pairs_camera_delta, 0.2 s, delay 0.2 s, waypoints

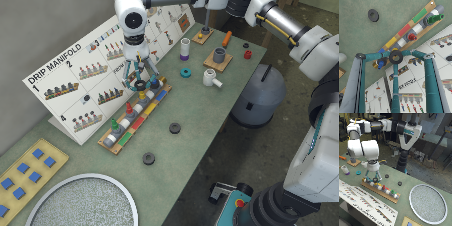R -106 -105 902, -1 57 82, -97 -20 13, 36, tips 0 -23 199, 23 13 199, -21 13 199. Base. Camera 827, 1 -57 -82

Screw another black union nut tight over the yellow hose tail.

position x=+1 y=+11 z=+16 rotation rx=+0.0 ry=+0.3 rz=+0.5 grip=-14 thumb thumb_x=+0 thumb_y=+13 thumb_z=-4 index index_x=-18 index_y=-11 index_z=-6 middle middle_x=+19 middle_y=-10 middle_z=-6 | base forward=+0 left=+1 turn_left=+0.0
